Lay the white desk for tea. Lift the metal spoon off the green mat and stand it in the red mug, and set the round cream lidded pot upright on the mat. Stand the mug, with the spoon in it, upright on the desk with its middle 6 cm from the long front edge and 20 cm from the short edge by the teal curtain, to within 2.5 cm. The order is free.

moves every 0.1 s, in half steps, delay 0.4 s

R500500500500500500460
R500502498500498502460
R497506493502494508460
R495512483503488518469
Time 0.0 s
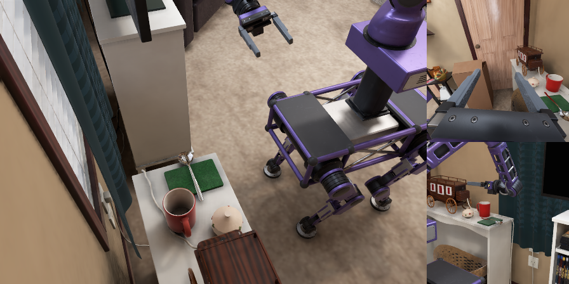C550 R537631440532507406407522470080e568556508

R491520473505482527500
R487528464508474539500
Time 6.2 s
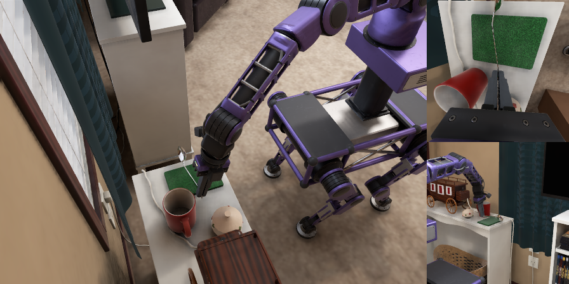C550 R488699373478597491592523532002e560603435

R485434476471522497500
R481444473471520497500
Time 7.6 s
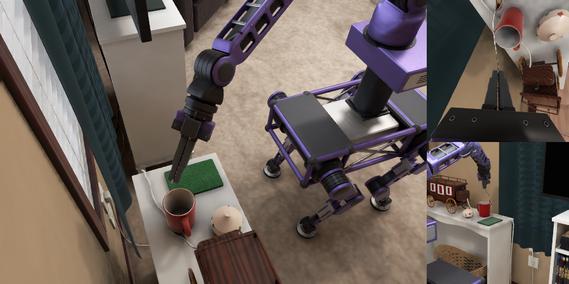C550 R474655354464572441592517464002e557583451

R480474479480514500500
R487484486486510501500
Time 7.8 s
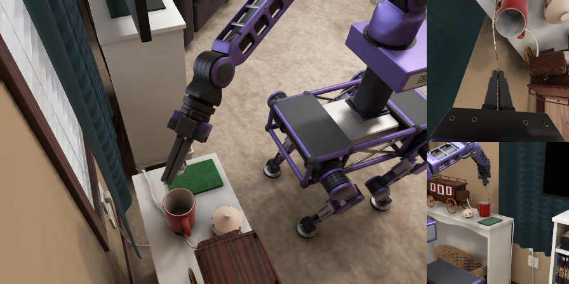C550 R471651350459566437589512455002e557584450

R495492493
hold
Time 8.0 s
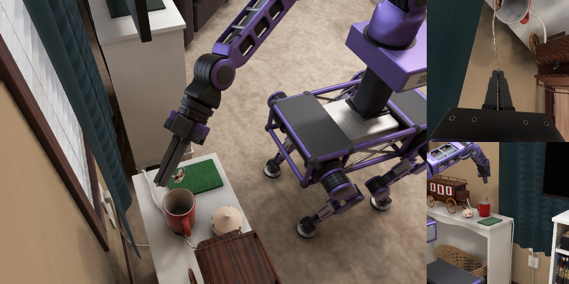C550 R468648347454559433585507448002e557585449

R500500500500500500500
hold
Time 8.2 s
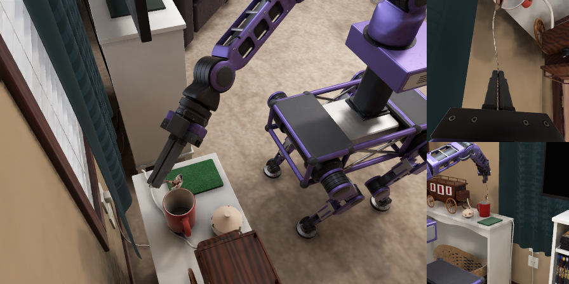C550 R466645344451553431582502443002e557586448

R502500500
R504500499496502503500
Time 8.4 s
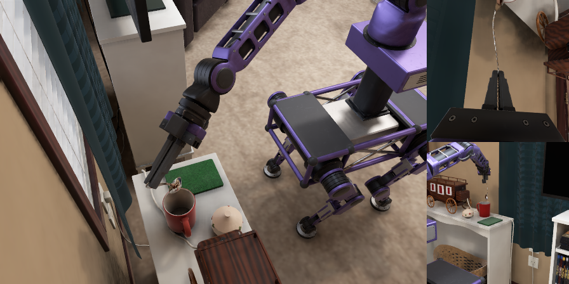C550 R465644344449551431581500441002e557587447

R508500498491504506500
R514502497486506511500
R518506499482508514500
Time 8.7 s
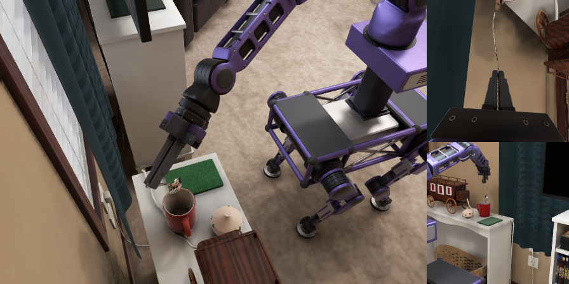C550 R465644344449551431581500441002e557587447

R516520499486506511500
R508536500493502505500
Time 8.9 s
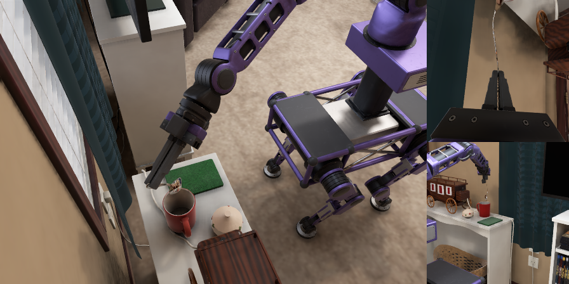C550 R465644343448550431580500440002e557586448

R504548501496500503500
R502550502
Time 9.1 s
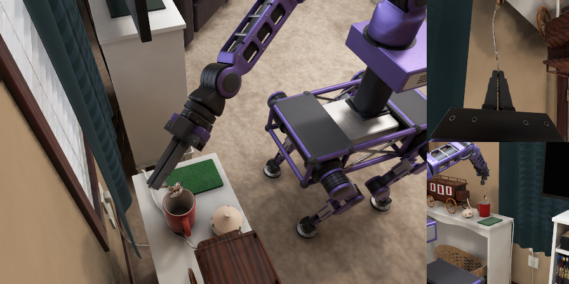C550 R467644343445545429579500439002e557585449

R502548502
R500542502
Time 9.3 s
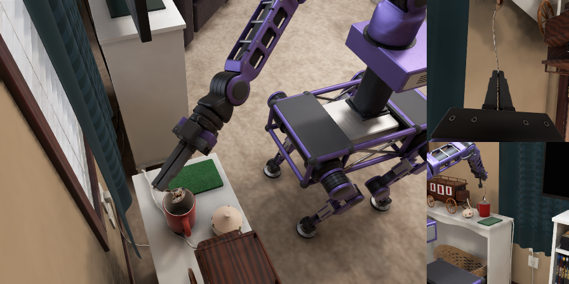C550 R469646343441538428577500437002e556585451

R500536502
R500534502502500498500
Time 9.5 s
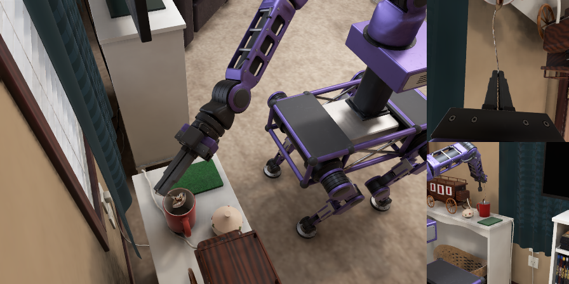C550 R469651343441536428577500436002e554589452

R500530502
R500528502502500500500
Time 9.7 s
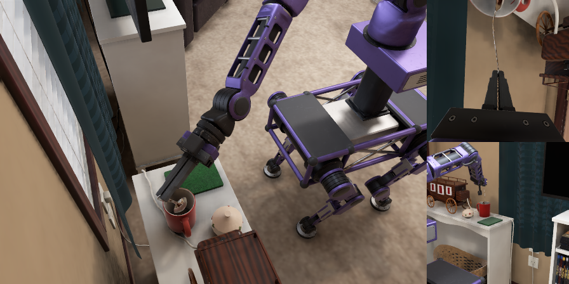C550 R469656343441536428577500437002e553593452

R500526502502502500500
R500522502
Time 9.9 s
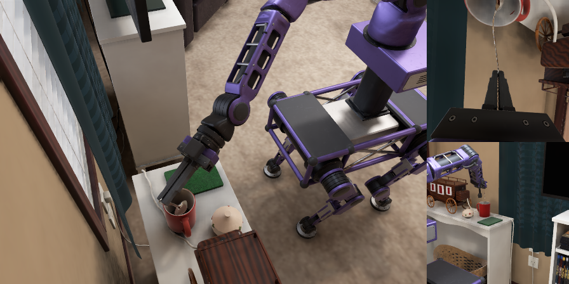C550 R469660343441536428577500437002e553596452

R500512500
hold
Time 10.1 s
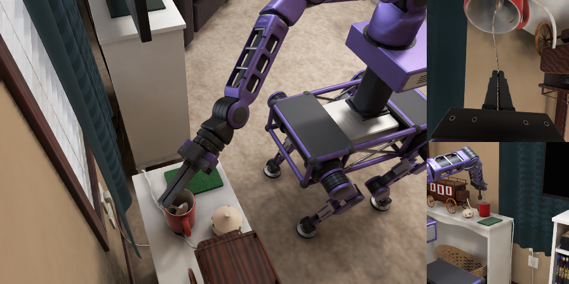C550 R469664344441537428577500437002e552598452

hold
R500500500500498500534
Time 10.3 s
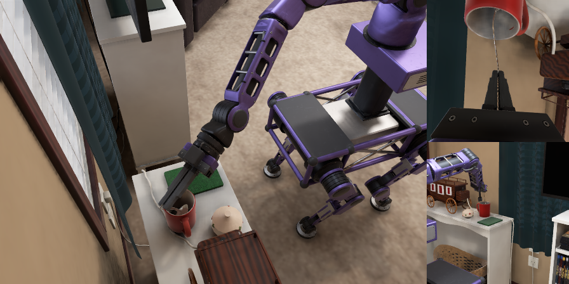C550 R469666344441538429577500436002e552600451

hold
hold
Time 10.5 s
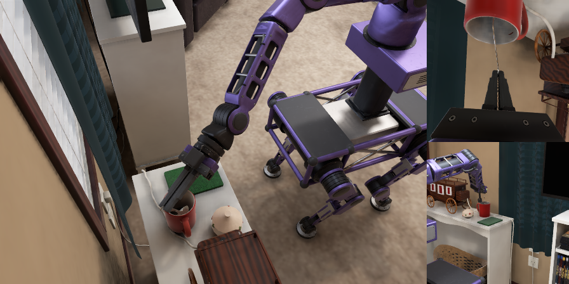C550 R469668344441538429577500436002e552601451

hold
hold
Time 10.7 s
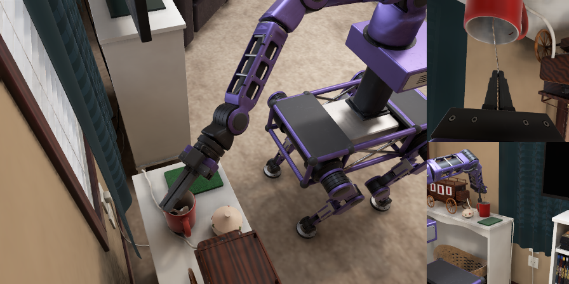C550 R469668344441538429577500436002e552601451

hold
R502500502
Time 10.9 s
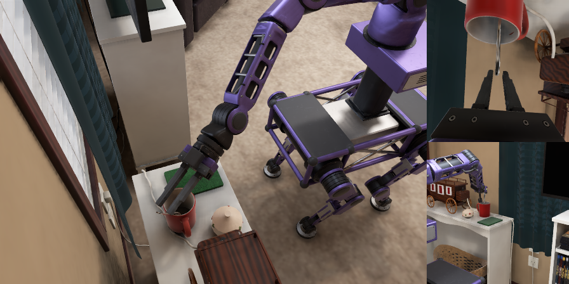C550 R469668344441538428577500437029e552601451

R508496511
R518490521502502498540
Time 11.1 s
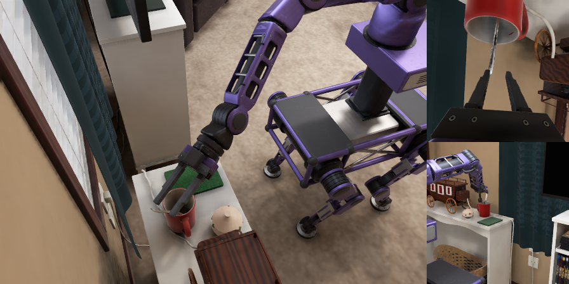C550 R469668344441538428577500437036e552601451

R536486530507502495540
R551492533512500489537
R556504528519502482500
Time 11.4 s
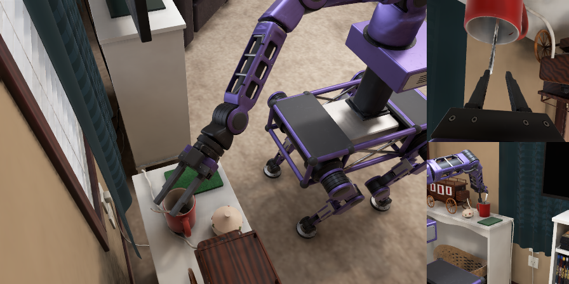C550 R469668344441538428577500437036e552601451

R556514518524504477500
R557516511526504477500
